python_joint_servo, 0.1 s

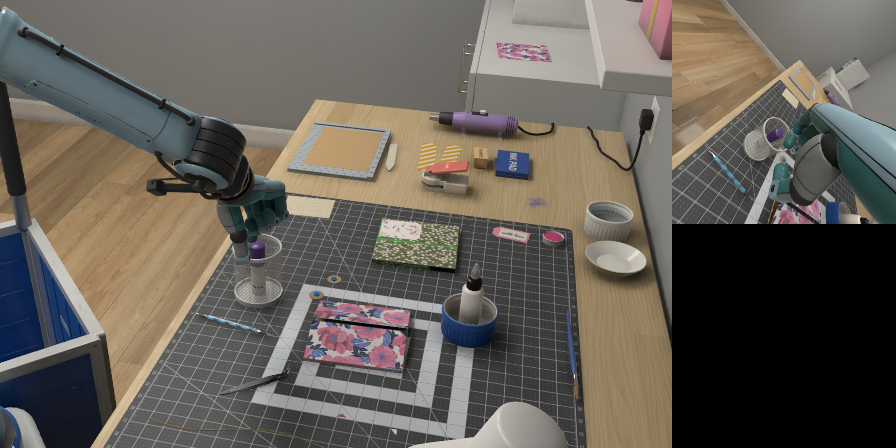R joints -72 -9 13 120 50 44 -106, 290 479 136, 9 14 -99, -77 64 2, 16, tips 20 32 128, 20 78 130, 8 52 88, -12 48 78, -25 46 71. Camera 1239 8 814, -72 47 -51, 54 84 3
arm.servo_j([-1.253, -0.156, 0.227, 2.098, 0.873, 0.764, -1.841])
arm.gripper.move(0.016)
arm.move_thumb(0.020, 0.032, 0.128)
arm.move_index(0.020, 0.078, 0.130)
arm.move_middle(0.008, 0.052, 0.088)
arm.move_ring(-0.012, 0.048, 0.078)
arm.move_little(-0.025, 0.046, 0.071)

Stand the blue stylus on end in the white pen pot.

arm.servo_j([-1.211, -0.156, 0.231, 2.113, 0.872, 0.766, -1.792])
arm.gripper.move(0.010)
arm.move_thumb(0.020, 0.033, 0.128)
arm.move_index(0.021, 0.075, 0.130)
arm.move_middle(0.007, 0.052, 0.088)
